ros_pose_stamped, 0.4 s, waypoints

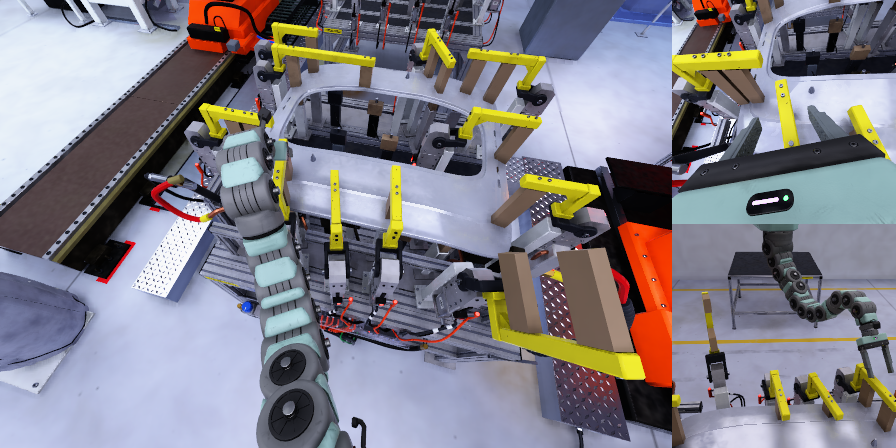R 852 183 1345, 68 2 -73, 2 -100 0, 80. Base. Head 0 60. Camera 287 0 1900, 50 0 -87, 0 -100 0
pose: {position: {x: 0.8520, y: 0.1835, z: 1.3452}, orientation: {x: -0.930, y: -0.009, z: -0.366, w: 0.006}}
gripper: {position: 0.0797}
base: {forward: 0.0000, left: 0.0000, turn_left: 0.000}
head: {pan: -0.001, tilt: 1.050}

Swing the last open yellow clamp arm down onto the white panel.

pose: {position: {x: 0.7942, y: 0.1827, z: 1.3723}, orientation: {x: -0.881, y: -0.008, z: -0.473, w: 0.004}}
gripper: {position: 0.0799}
base: {forward: 0.0001, left: 0.0000, turn_left: 0.000}
